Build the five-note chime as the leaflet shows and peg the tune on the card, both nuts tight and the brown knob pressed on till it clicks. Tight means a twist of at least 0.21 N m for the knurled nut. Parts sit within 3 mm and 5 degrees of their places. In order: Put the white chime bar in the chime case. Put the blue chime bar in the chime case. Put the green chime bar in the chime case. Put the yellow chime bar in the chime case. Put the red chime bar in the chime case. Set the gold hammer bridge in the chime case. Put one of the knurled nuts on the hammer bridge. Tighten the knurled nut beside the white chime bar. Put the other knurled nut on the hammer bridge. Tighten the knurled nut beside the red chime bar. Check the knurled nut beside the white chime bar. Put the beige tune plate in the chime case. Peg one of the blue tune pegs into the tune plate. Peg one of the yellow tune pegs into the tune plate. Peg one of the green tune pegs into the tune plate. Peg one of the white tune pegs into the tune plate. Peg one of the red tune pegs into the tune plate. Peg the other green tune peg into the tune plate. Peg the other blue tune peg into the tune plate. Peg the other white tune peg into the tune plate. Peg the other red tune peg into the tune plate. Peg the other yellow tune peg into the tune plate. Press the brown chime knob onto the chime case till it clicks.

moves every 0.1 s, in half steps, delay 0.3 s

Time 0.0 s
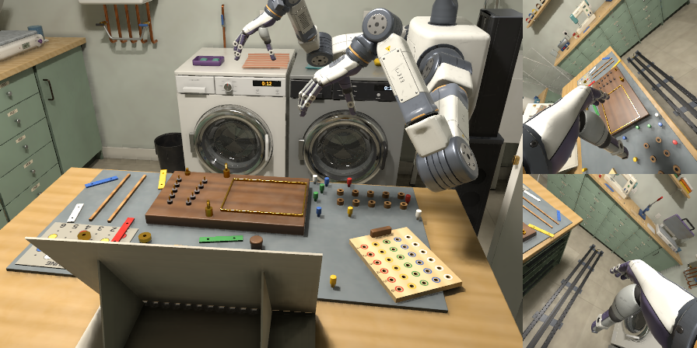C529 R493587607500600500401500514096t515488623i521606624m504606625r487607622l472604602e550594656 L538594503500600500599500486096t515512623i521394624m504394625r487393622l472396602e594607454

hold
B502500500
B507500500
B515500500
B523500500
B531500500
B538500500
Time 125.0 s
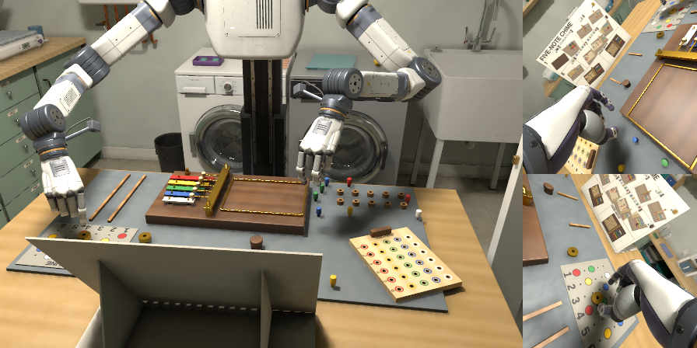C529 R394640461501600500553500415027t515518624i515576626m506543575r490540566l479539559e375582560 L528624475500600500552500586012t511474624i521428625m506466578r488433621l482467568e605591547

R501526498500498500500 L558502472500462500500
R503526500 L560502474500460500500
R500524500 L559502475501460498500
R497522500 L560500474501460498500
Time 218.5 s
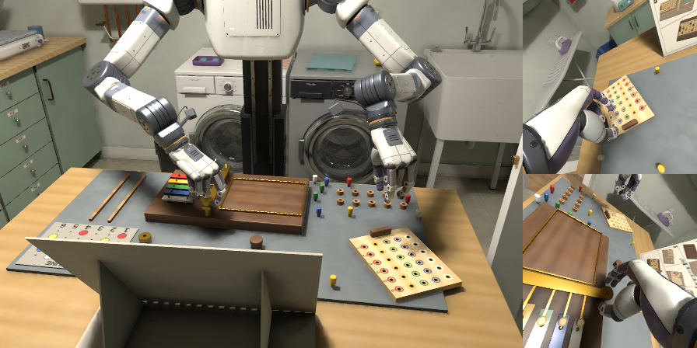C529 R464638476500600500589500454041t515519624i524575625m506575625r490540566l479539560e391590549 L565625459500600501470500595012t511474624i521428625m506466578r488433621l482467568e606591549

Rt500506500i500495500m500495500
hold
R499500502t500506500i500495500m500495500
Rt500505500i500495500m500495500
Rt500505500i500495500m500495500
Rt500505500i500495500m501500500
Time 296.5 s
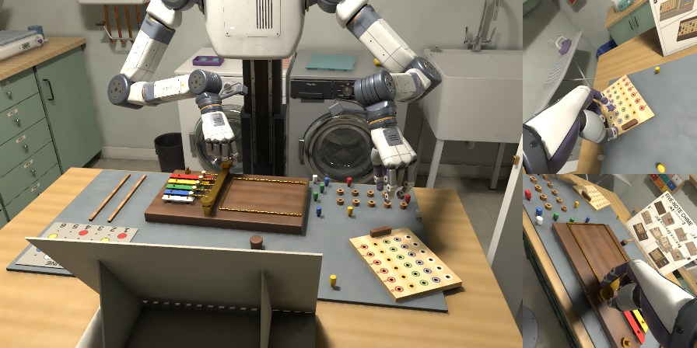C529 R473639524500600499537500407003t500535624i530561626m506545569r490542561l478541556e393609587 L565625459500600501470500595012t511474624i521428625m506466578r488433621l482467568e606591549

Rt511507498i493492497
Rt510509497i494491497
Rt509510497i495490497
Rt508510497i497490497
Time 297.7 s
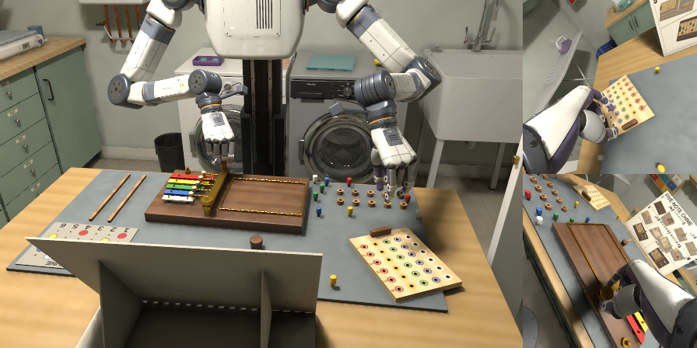C529 R472639524500600499537500407017t513525625i516571625m506545569r490542561l478541556e393609587 L565625459500600500470500595012t511474624i521428625m506466578r488433621l482467568e606591549

Rt504510499i498491498
Rt508511499i494489498
Rt509506500i495492499
Ri495493498
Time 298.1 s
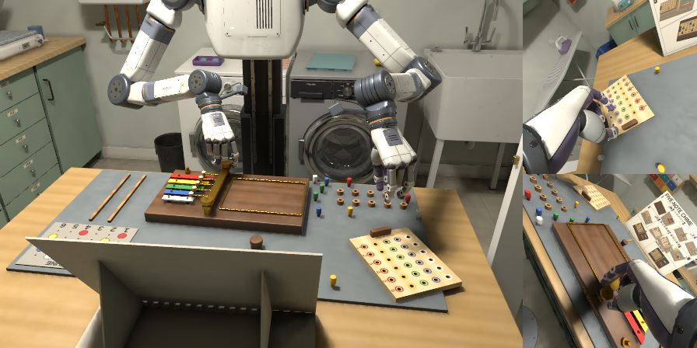C529 R472639524500600499537500407007t498532625i532563625m506545569r490542561l478541556e393609587 L565625459500600501470500595012t511474624i521428625m506466578r488433621l482467568e606591549

Rt509505500i494494498
Rt510505499i494494497
Rt511506498i494494497
Rt511507498i493493497
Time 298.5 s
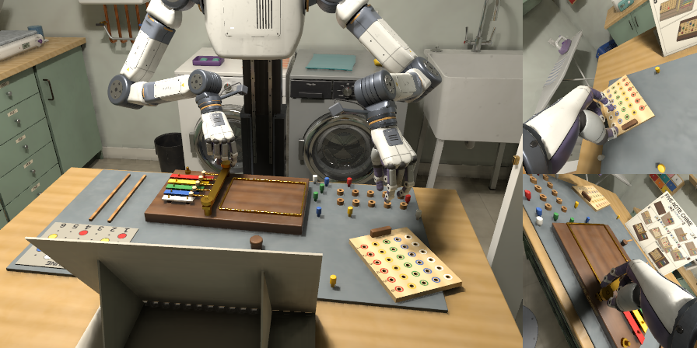C529 R473639524500600499537499407003t501535624i529561626m506545569r490542561l478541556e393609587 L565625459500600501470500595012t511474624i521428625m506466578r488433621l482467568e606591549

Rt511507497i493493497
Rt511509497i494492497
Rt510510497i496491497
Rt505500500i497500500
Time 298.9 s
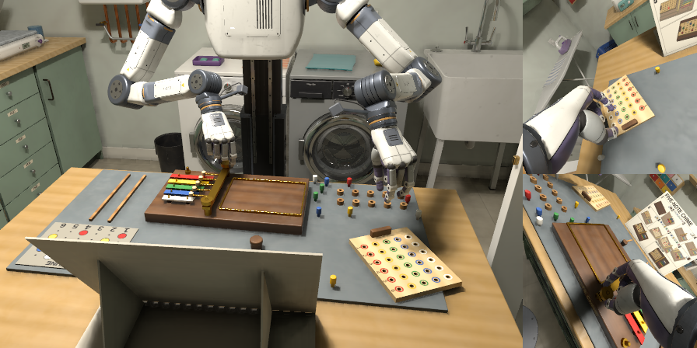C529 R473639524500600499537500407008t505532625i524564626m506545569r490542561l478541556e393609587 L565625459500600501470500595012t511474624i521428625m506466578r488433621l482467568e606591549

Rt503497500i498503500
Rt502496500i499504500
Rt498497500i502503500
Rt492500500i509500500
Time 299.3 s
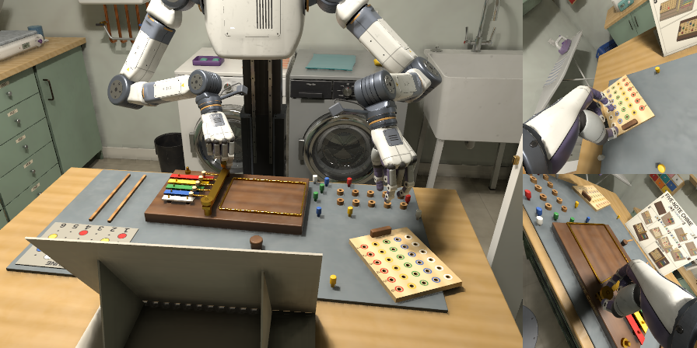C529 R473639524500600499537500407012t512529624i516567625m506545569r490542561l478541556e393608587 L565625459500600501470500595012t511474624i521428625m506466578r488433621l482467568e606591549

Rt486504500i514496500
Rt485508500i514493500
Rt492508500i508492500
Rt500510499i500491499
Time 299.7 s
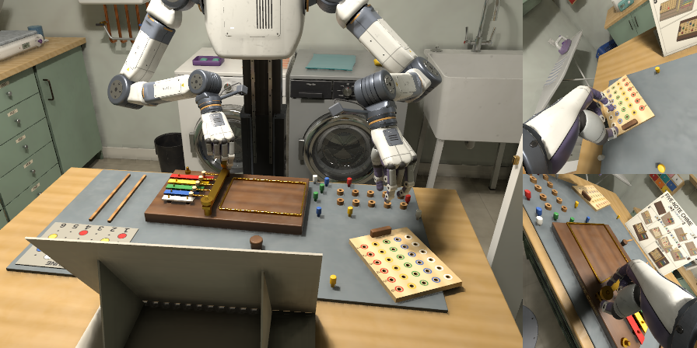C529 R472639524500600499537500407018t511525625i518571626m506545569r490542561l478541556e393609587 L565625459500600501470500595012t511474624i521428625m506466578r488433621l482467568e606591549

Rt507511499i495490498
Rt508510499i494490498
Rt509505500i495493498
hold
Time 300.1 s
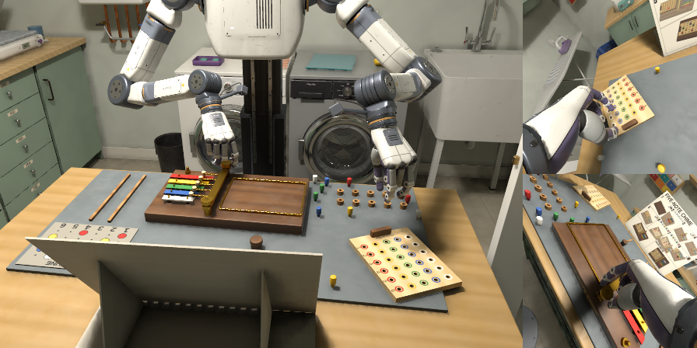C529 R472639524500600499537500407004t498534625i531562625m506545569r490542561l478541556e393609587 L565625459500600501470500595012t511474624i521428625m506466578r488433621l482467568e606591549

Rt509505499i495494497
Rt510505499i495494497
Rt511505499i494494498
Rt511505499i494494498
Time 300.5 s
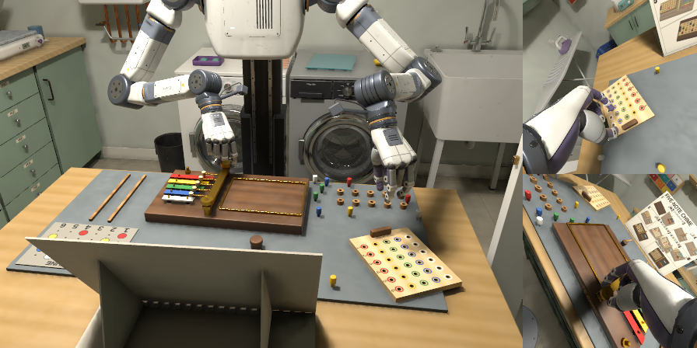C529 R473639524500600499537499407003t501535624i528561626m506545569r490542561l478541556e393609587 L565625459500600501470500595012t511474624i521428625m506466578r488433621l482467568e606591549

Rt511506499
Rt511507498i495493497
hold
Rt507505499i498494498
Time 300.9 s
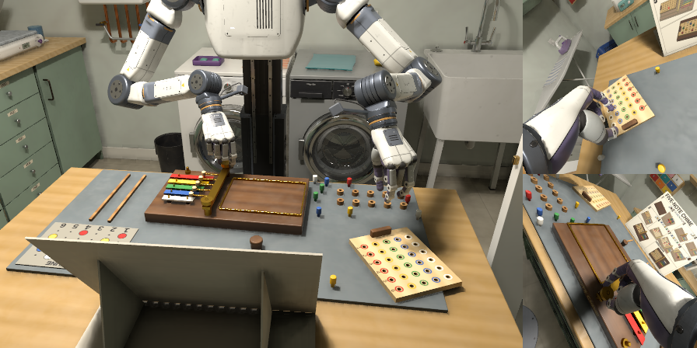C529 R473639524500600499538500407007t503533624i523564626m506545569r490542561l478541556e393609587 L565625459500600501470500595012t511474624i521428625m506466578r488433621l482467568e606591549

Rt505499500i500500499
Rt503494501i501505500
Rt503495501i500504500
Rt504496500i498503500
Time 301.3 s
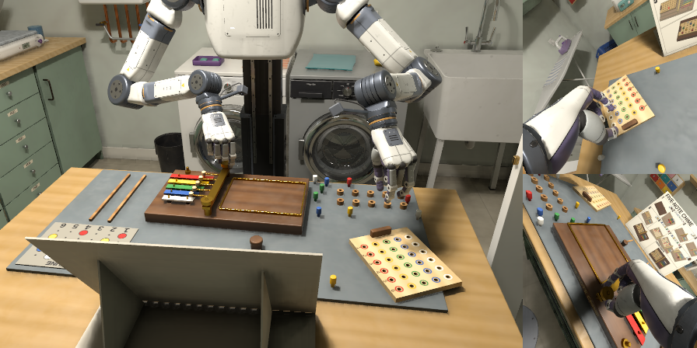C529 R473639524500600499538500407009t505531624i521566626m506545569r490542561l478541556e393608587 L565625459500600501470499595012t511474624i521428625m506466578r488433621l482467568e606591549

Rt505498500i495502500
Rt506499500i494501500
Rt499500500i501500500
Rt501499500i500499500m500499502r500499501l500500501
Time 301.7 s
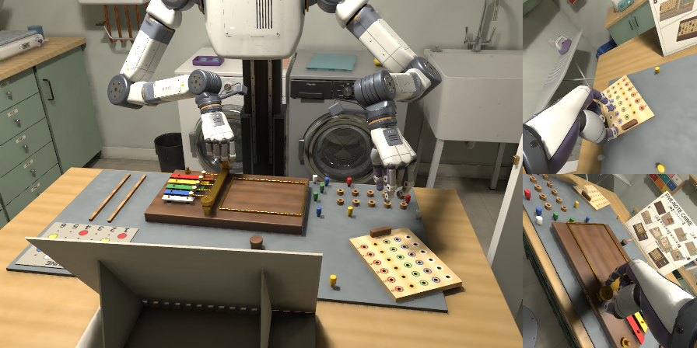C529 R472639524500600499537500407017t509526624i521570625m506545569r490542561l478541556e392608587 L565625459500600501470500595012t511474624i521428625m506466578r488433621l482467568e606591549

Rt502499500i498499500m500499505r500500502l501498503
Rr500500502
Rt502505500i498496500r500499504l501499503
Ri500495500
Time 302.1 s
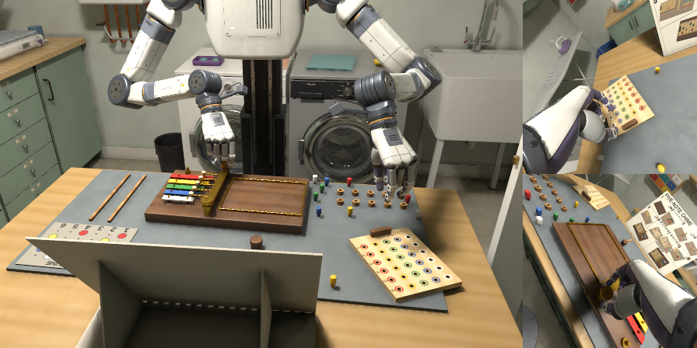C529 R472639524500600499537500407018t511525624i518571625m506544570r490542561l478540556e393609587 L565625459500600501470500595012t511474624i521428625m506466578r488433621l482467568e606591549

Ri500494500
Rt500501499i500497499
Rt501508498i502491498m500500499r500500499l500500499
Rt501515496i502485496m500500497r500500497l500500497
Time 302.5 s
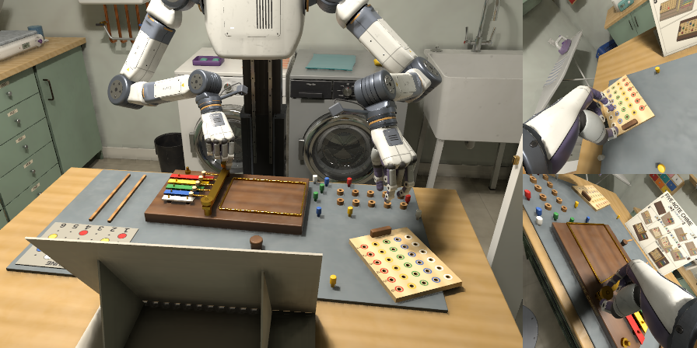C529 R472639524500600499537500407014t515527625i515568626m506543574r490540566l479539560e393609587 L565625459500600501470500595012t511474624i521428625m506466578r488433621l482467568e606591549

Rt502517495i503483495l501500497
Rt501517495i502483495m500500497r500500497
Ri503483495m500500497r500500497l501501497
Rm500500497
Rm500500497r500500497l500500498
Rm500500497r500501497l500500498
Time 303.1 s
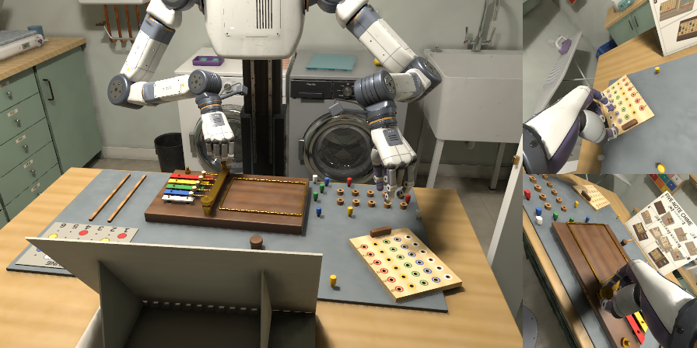C529 R472639524500600499537500407011t515529624i515567625m507544571r490540563l480539557e393609587 L565625459500600501470500595012t511474624i521428625m506466578r488433621l482467568e606591549

hold
Rm500500497r500501497l500501498
hold
hold
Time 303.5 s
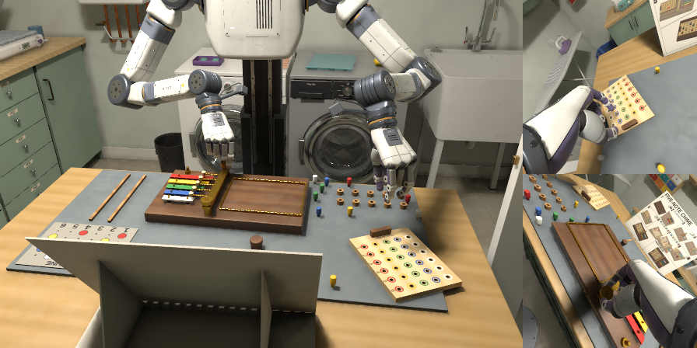C529 R472639524500600499537500407011t515529624i516567625m507544567r490541559l479540554e393609587 L565625459500600501470500595012t511474624i521428625m506466578r488433621l482467568e606591549

Rm500501498r500501499l500501499
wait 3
Rt501511497i501489497m500500501r500500501l500500501
Rt500497500i500503500m500500502r500499502l500499502
Rt499495500i502505500m500500503r500499503
Rt493497500i507503500m500500503l501499502
Rt487502500i512498500m500500503r500500502
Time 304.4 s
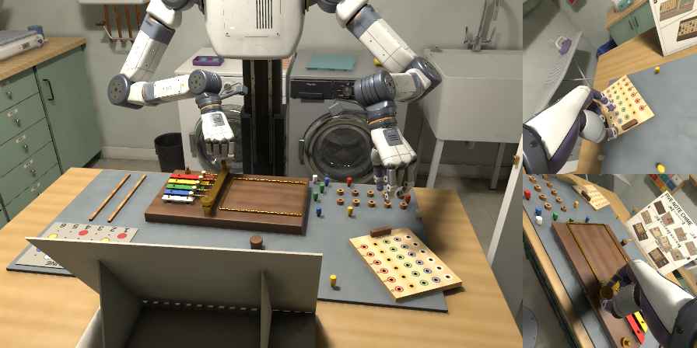C529 R472639524500600499537500407012t515528624i515567625m507545563r490542557l478541552e393609587 L565625459500600501470500595012t511474624i521428625m506466578r488433621l482467568e606591549

Rt484507500i514494500l501500502
Rt489508500i510492500r500500502
Rt499510500i503490499m500500501
Rt509514499i495486497l500500501
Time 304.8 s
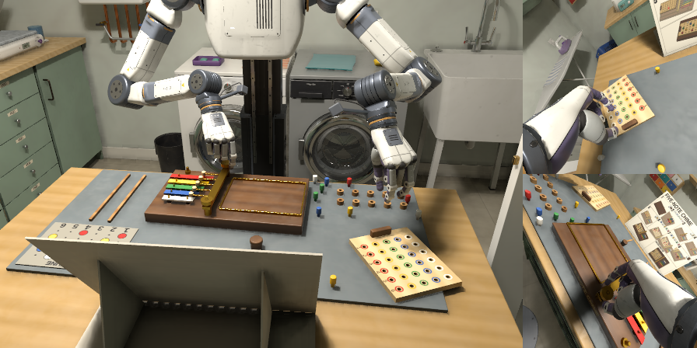C529 R473639524500600499537500407017t509525624i522570626m507545567r490541560l479540554e393609587 L565625459500600501470500595012t511474624i521428625m506466578r488433621l482467568e606591549

Rt513517497i491483494m500500501
Rt515511499i492487496r500500501
Rt514511498i492487495m500500501
Rt515512497
